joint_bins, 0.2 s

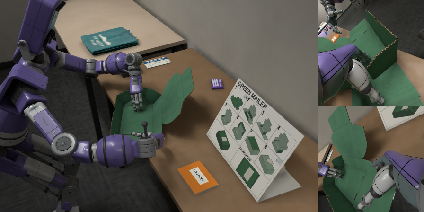R joints 83 58 -43 62 124 -82 13, 537 -297 879, -41 84 -37, 88 25 -41, 96, tips 15 -12 123, 21 104 125, 4 106 126, -13 107 122. L joints 78 26 -36 88 76 -91 -57, 525 80 798, 5 2 -100, 12 99 2, 96, tips 15 12 123, 21 -106 124, 4 -107 125, -13 -107 121. Torso joints 328. Base. Camera 475 -1444 1818, 9 82 -57, 99 -15 -7

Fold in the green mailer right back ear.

124 127 128 124 130 135 146 255 128 128 128 128 128 128 128 128 128 128 128 128 128 128 128 128 128 128 128 255 128 128 128 128 128 128 128 128 128 128 128 128 128 128 128 128
